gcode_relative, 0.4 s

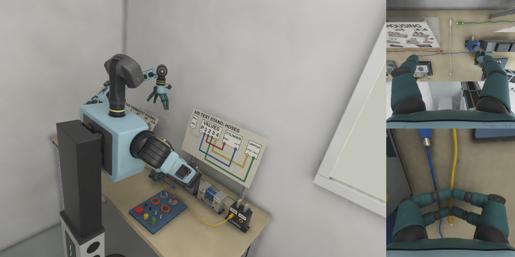R 362 39 11, 1 0 -100, -100 -3 -1, 0, tips 19 -6 110, 19 8 110, -19 8 110, -19 -7 110. L 502 263 407, 0 0 -100, 0 -100 0, 112, tips 19 66 131, 19 -66 131, -19 -88 119, -19 87 120. Base. Camera -400 -767 856, 72 57 -39, 66 -73 15

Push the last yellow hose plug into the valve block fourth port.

T1 G91 G1 X-0.2 Y-0.4 Z8.4
